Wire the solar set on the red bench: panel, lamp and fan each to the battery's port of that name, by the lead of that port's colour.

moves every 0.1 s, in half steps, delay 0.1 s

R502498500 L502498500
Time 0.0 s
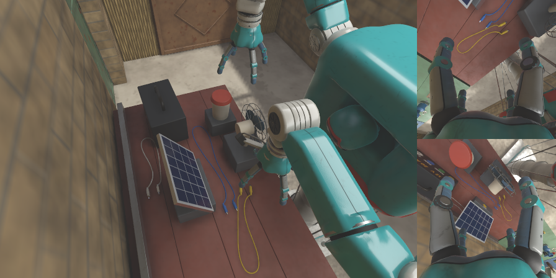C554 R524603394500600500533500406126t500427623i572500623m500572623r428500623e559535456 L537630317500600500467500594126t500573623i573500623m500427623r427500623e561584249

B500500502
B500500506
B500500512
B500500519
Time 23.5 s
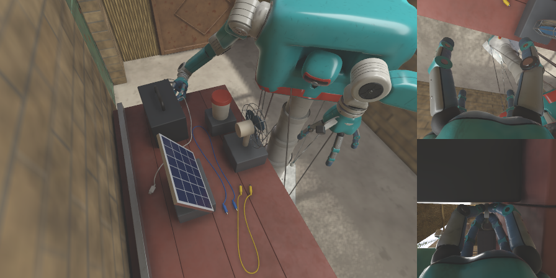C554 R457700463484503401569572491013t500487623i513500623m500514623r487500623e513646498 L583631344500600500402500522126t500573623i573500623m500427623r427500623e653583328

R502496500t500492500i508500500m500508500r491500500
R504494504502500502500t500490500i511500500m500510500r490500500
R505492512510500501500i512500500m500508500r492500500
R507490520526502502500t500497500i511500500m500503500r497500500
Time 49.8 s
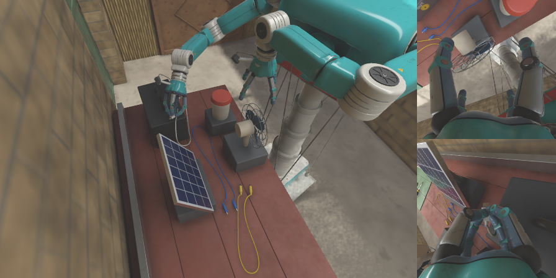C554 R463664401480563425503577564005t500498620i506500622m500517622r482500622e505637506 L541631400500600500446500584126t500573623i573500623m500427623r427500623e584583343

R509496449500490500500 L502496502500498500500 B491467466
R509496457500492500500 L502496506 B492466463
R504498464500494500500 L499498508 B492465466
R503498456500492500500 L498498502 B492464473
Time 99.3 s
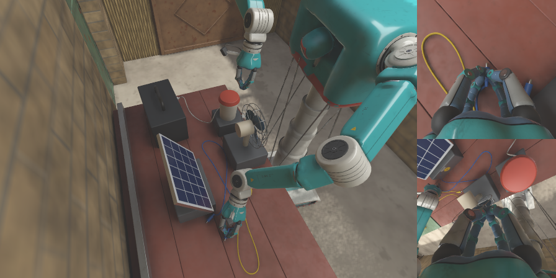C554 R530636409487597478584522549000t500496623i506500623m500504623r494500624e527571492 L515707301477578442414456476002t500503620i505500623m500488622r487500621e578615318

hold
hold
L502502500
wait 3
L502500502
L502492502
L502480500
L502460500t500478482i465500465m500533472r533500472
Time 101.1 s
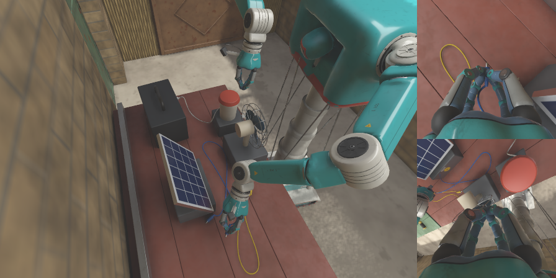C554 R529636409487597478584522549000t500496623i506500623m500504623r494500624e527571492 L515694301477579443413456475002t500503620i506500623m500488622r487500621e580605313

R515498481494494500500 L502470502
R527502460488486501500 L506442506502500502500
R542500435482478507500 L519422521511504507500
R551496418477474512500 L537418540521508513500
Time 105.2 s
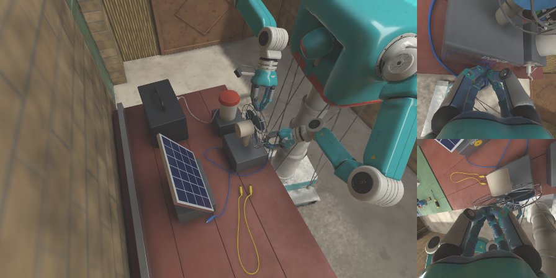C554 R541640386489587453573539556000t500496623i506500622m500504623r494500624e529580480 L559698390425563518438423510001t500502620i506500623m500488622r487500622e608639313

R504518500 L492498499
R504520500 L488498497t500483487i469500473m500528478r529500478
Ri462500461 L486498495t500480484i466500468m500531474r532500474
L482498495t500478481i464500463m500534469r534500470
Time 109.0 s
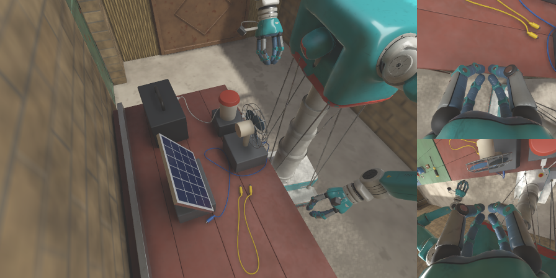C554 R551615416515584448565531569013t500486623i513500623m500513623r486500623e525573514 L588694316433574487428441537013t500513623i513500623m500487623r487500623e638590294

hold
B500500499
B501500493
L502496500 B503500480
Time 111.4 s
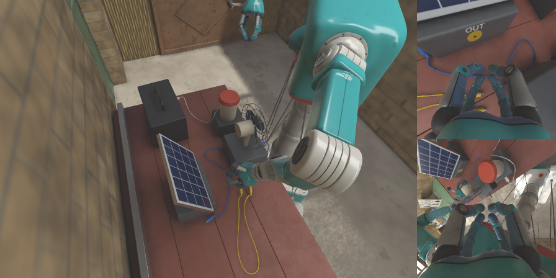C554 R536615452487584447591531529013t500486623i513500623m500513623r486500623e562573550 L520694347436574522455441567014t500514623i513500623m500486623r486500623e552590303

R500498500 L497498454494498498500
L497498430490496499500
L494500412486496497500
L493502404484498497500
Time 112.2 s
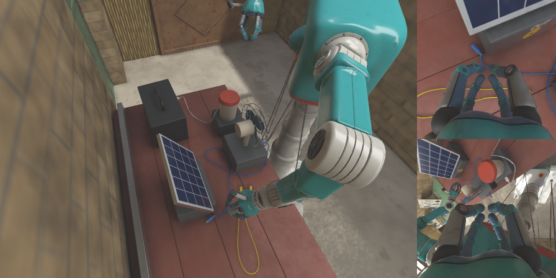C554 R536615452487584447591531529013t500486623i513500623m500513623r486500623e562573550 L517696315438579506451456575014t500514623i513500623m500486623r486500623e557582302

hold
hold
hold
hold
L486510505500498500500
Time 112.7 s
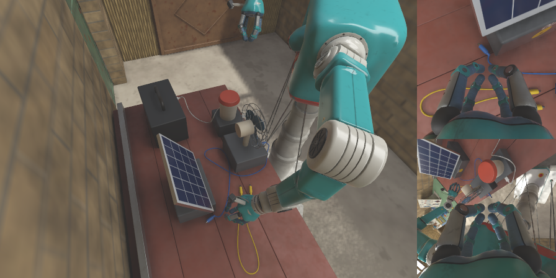C554 R536615452487584447591531529013t500486623i513500623m500513623r486500623e562573550 L517695314439579506451457576014t500514623i513500623m500486623r486500623e557581302

L471522510
L465530512500498500500
L469536510
L476536506
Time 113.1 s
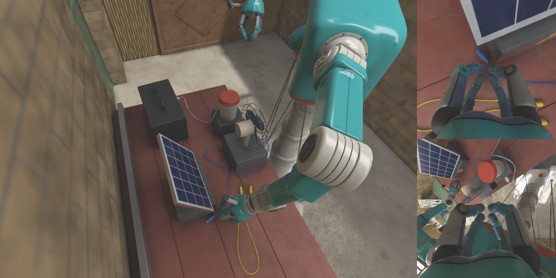C554 R536615452487584447591531529013t500486623i513500623m500513623r486500623e562573550 L510702316439579505450457575014t500514623i513500623m500486623r486500623e553589303

L486530503
L494518500
L498508500
L498504500t500501500
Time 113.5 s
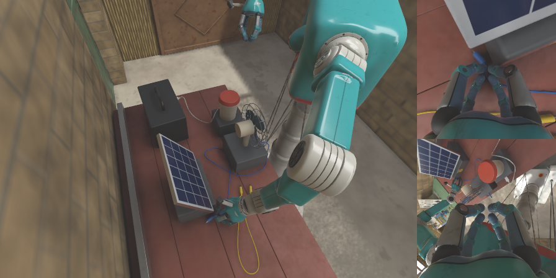C554 R536615452487584447590531529013t500486623i513500623m500513623r486500623e562573550 L508707316439579505450457575013t500513623i513500623m500486623r487500623e552594303

Lt500496500i496500500m500504500r504500500
L498502498m500505500r504500500
L498504498t500496500i495500500m500505500
Lt500495500i495500500m500505500r504500501
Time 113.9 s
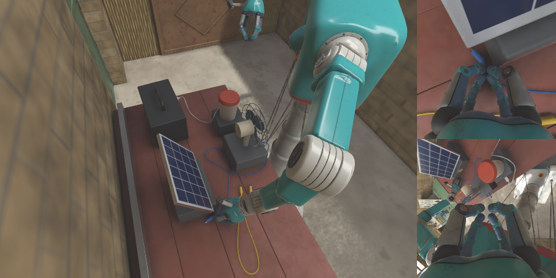C554 R536615452487584447591531529013t500486623i513500623m500513623r486500623e562573550 L508708317439579505450457575005t500509623i510500623m500490623r491500622e551595304

L502502498i495500500m500505500
L500504498t500495500i495500500m500506500r504500501
L500506498t500494499i493500500m500508501r501500499
Lt500493499i492500501m500508501r500500499
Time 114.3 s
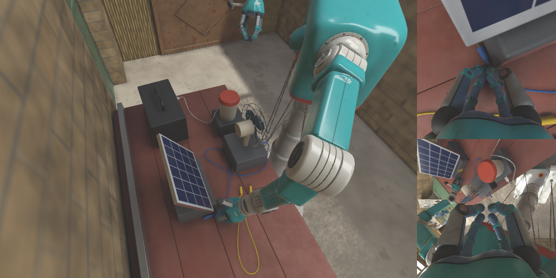C554 R536615452487584447590532529013t500486623i513500623m500513623r486500623e562573550 L508708317439579505450456575000t500507625i508500625m500494625r493500624e551595304

L500506498500498500500t500492499i490500500m500508500
Lt500493496i486500495m500508496r506500497
L500508500500500500500t500482488i470500483m500524485r522500487
Lt500471477i454500465m500539468r535500472
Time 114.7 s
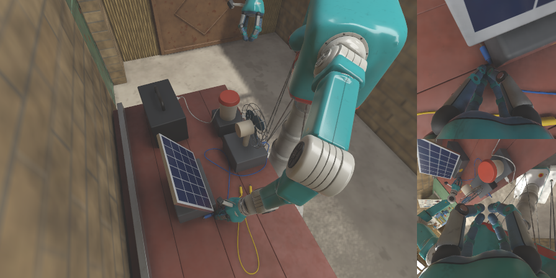C554 R536615452487584447590531529013t500486623i513500623m500513623r486500623e562573550 L508708316438578504450456575000t500506625i508500628m500497626r492500623e551595304

Lt500466470i447500449m500548452r541500458
Lt500467471r541500458
hold
hold
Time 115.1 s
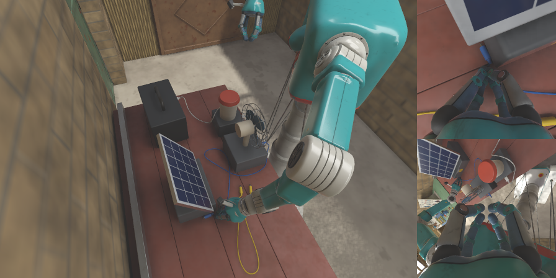C554 R536615452487584447590532529013t500486623i513500623m500513623r486500623e562573550 L508708316438578504450456575000t500505624i506500628m500498626r494500623e551595304

L504508498
L510510497502500496500
L520510495
L531510490
L545510487
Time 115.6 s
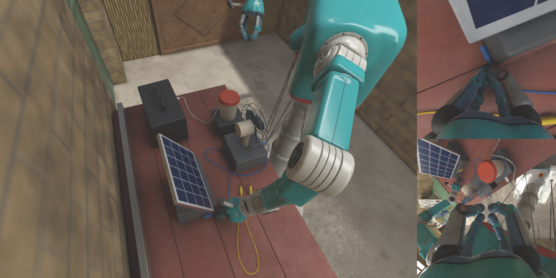C554 R536615453488584447591531529013t500486623i513500623m500513623r486500623e562573550 L510708316438578505450456574000t500505624i506500628m500498626r494500623e552595303

L551510484500500496500r540500459
L551510484e506504498
L547510485e500504500
L543510487e506504498
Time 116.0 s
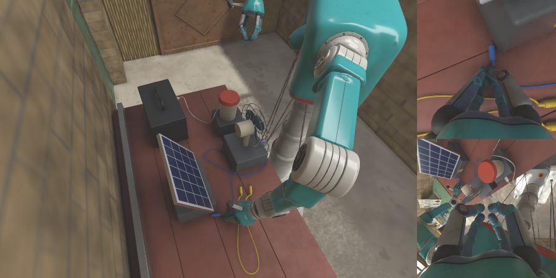C554 R536615452487584447591531529013t500486623i513500623m500513623r486500623e562573550 L517708313437578505450456575000t500505624i506500628m500498626r494500623e553594303

L537510487e506504498
L530510492e506506498
Le500506500
Lm500547451
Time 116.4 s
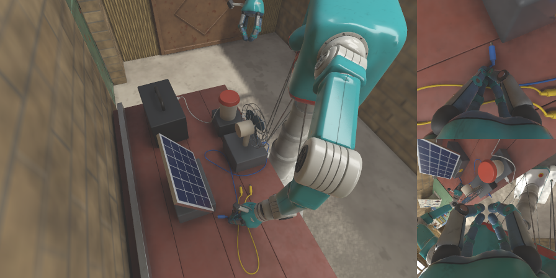C554 R536615452488584447591531529013t500486623i513500623m500513623r486500623e562573550 L520708312437578504450456575000t500505624i506500628m500498626r494500623e555594302

L514510497
hold
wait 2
L520508495500500494500t500469473i451500453m500545455r538500462
L528508492499500492500t500482485i466500473m500529477r525500479
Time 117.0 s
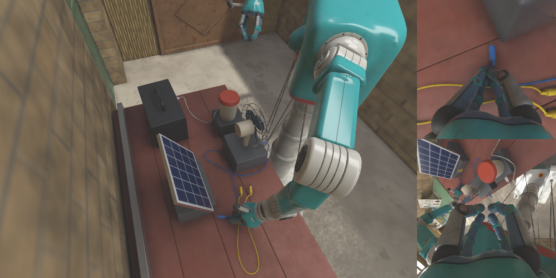C554 R536615452487584447591531529013t500486623i513500623m500513623r486500623e562573550 L521708312438578504450456575000t500505624i506500628m500498626r494500623e555594302

L524506492t500504496i490500489m500506491r501500495
L518502495t500515500i512500496m500485497r488500500
L512500497t500513500i513500496m500480497r486500500
L508494497i510500497m500479497r485500501
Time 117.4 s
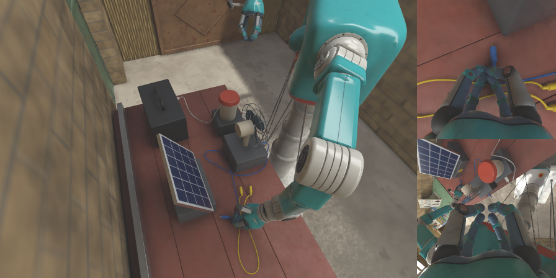C554 R536615452487584447591531529013t500486623i513500623m500513623r486500623e562573550 L523708311440580504449457575011t500516623i512500624m500491622r490500620e555593302

L506482500500498498500t500503500r485500503
L502470502500494498500i503500500m500487500r486500503
L491458509500492500500m500496502r494500502
L481450515500492500500m500503502r502500501
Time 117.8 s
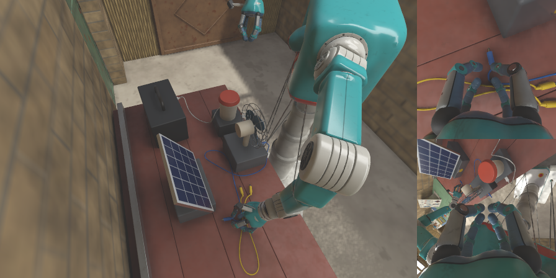C554 R536615452487584447591531529013t500486623i513500623m500513623r486500623e562573550 L523703312440580502446458573030t500519623i518500623m500475621r476500623e556588302

L475456520500492500500m500506502r505500500
L475470518500494500500
L487484511
Lr502500500
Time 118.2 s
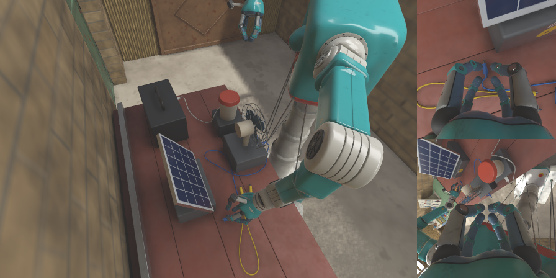C554 R536615452487584447591531529013t500486623i513500623m500513623r486500623e562573550 L518696315440580499443458570025t500519623i519500623m500480623r480500623e556582302

hold
hold
L498508498500488502500
L496518494500478504500
L494526494500478504500
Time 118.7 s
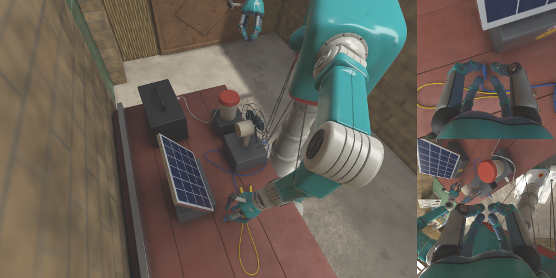C554 R536615452487584447591531529013t500486623i513500623m500513623r486500623e562573550 L518698315440580496439457567024t500519623i519500623m500481623r481500623e555585302

L494530494500482504500
L492532497
L492530497
L494520498
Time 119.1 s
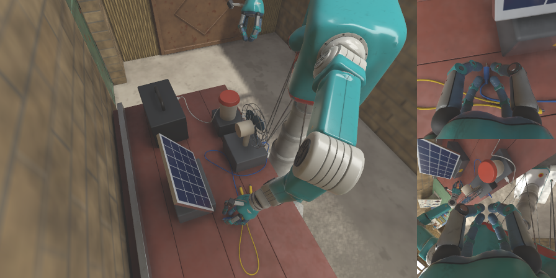C554 R536615452487584447591531529013t500486623i513500623m500513623r486500623e562573550 L516705314439578490434456560024t500519623i519500623m500481623r481500623e553593303

L498510500
hold
L502502502r499500500
Lt500496500i496500500m500503500r504500500
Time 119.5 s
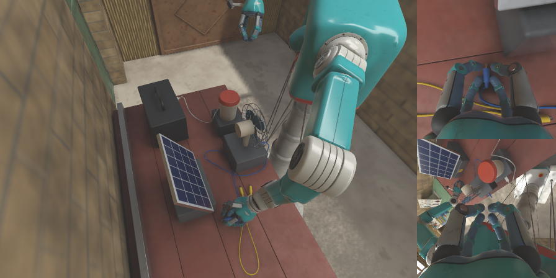C554 R536615452487584447591531529013t500486623i513500623m500513623r486500623e562573550 L515707314438578490434456561023t500519623i519500623m500482623r482500623e552595303

Lt500495500i495500500m500504501
Lt500495500i495500500m500499501r499500501
L500500500t500495500i495500500r498500500
Lt500495500i495500500
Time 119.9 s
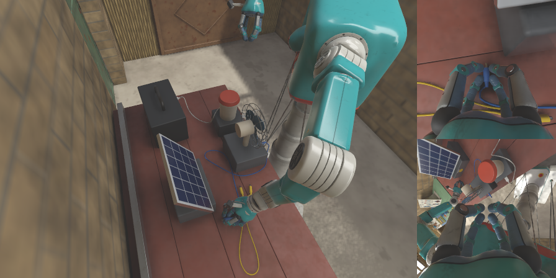C554 R536615452487584447591531529013t500486623i513500623m500513623r486500623e562573550 L516707314439578490434456561016t500514623i515500623m500484623r484500623e552595303

Lt500495500i495500500
Lt500495500i494500500
Lt500495500i494500500
Lt500495500i494500500
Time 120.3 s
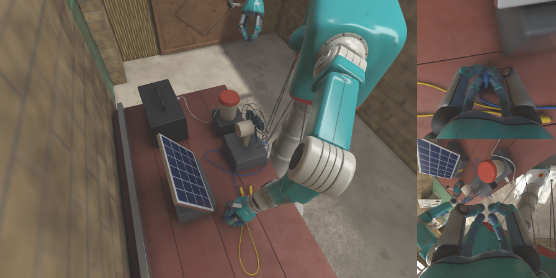C554 R536615452487584447591531529013t500486623i513500623m500513623r486500623e562573550 L516707314439578490434456560011t500508623i509500624m500484623r484500622e552595303

Lt500498499i497500498m500501500r500500501
Lt500488491i481500487m500517491r516500491
Lt500478482i468500472m500531479r530500479
Lt500472475i462500460m500538467r537500467
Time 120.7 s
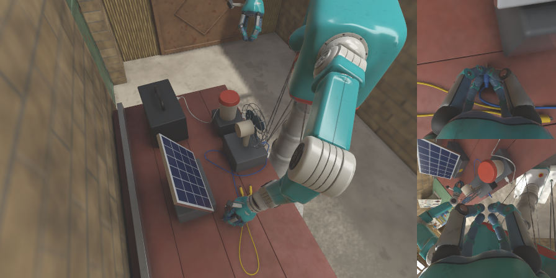C554 R536615452487584447591531529013t500486623i513500623m500513623r486500623e562573550 L515707314439578490434456560006t500505622i507500623m500486622r486500622e552595303

L502500500t500475478i463500461m500535469r536500469
L502502500
Li464500462
hold
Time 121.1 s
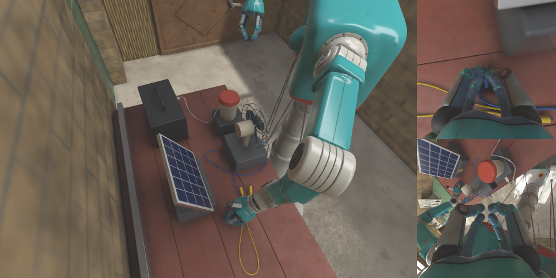C554 R536615452487584447591531529013t500486623i513500623m500513623r486500623e562573550 L515707314438578490434455561002t500503620i506500622m500488621r487500621e552595303

hold
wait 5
L502492500
L502480502
L500460500t500479482i466500466m500533472r532500473
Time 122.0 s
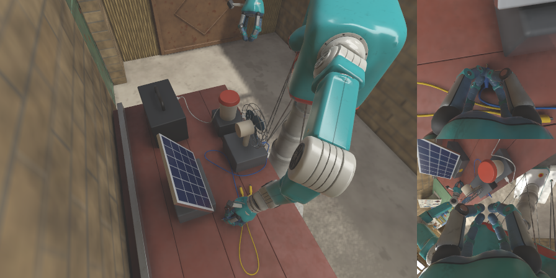C554 R536615452487584447591531529013t500486623i513500623m500513623r486500623e562573550 L516707314439578490434456560001t500502620i506500622m500488621r487500621e553593303

L500446502t500484488i471500476m500526481r526500482
L500442500i472500476
L500448500
L500466498
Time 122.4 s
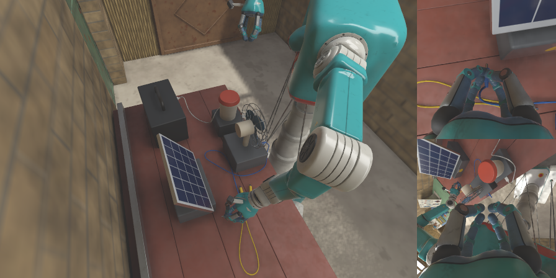C554 R536615452487584447591531529013t500486623i513500623m500513623r486500623e562573550 L516696314439578490434456560001t500502620i506500622m500488621r487500621e556583302

hold
hold
hold
hold
L503488522
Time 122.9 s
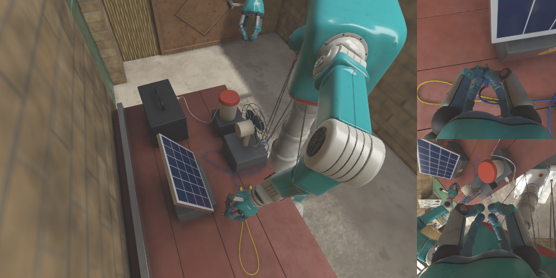C554 R536615452487584447591531529013t500486623i513500623m500513623r486500623e562573550 L515694314439578490434456560001t500502620i506500622m500488621r487500621e556581302

L505478550502498498500
L501476580509500491500
L497482604517502483500
L490486617522504476500
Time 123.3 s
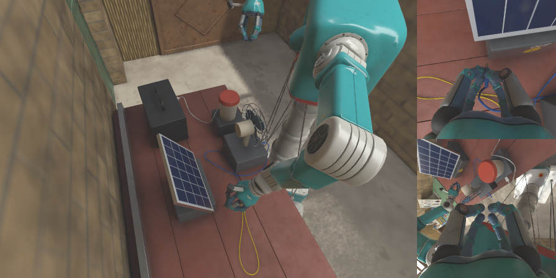C554 R536615452487584447591531529013t500486623i513500623m500513623r486500623e562573550 L516690327442581494432456558001t500502620i506500622m500488621r487500621e555580303

L484486615526506474500
L475486604528506474500
L472488594526506474500
L468486588524504476500e457506521
